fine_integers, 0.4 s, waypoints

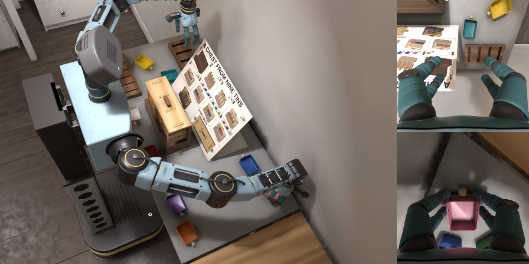R 592 -412 24, 0 0 -100, -85 -52 0, 37, tips 19 -28 131, 19 25 130, -19 35 131, -19 -35 131. L 473 272 290, 0 0 -100, 0 100 0, 70, tips 19 43 131, 19 -43 131, -19 -43 131, -19 44 131. Base. Camera -11 -699 1352, 27 43 -86, 91 -41 8
59219,-41211,2361,-27394,15351,-46,3685,1860,-2789,13073,1857,2516,13018,-1857,3490,13120,-1857,-3544,13117,47302,27173,28978,-29,-31398,-7,7046,1865,4333,13082,1857,-4333,13090,-1857,-4331,13097,-1857,4358,13104,0,0,0

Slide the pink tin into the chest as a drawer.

59193,-41187,4582,-27396,15349,-53,4518,1860,-3060,13117,1857,3058,13096,-1857,2569,13101,-1857,-2581,13130,47322,27152,28975,-28,-31396,-8,7056,1865,4343,13083,1857,-4355,13090,-1857,-4354,13097,-1857,4378,13105,-4,-1,-1
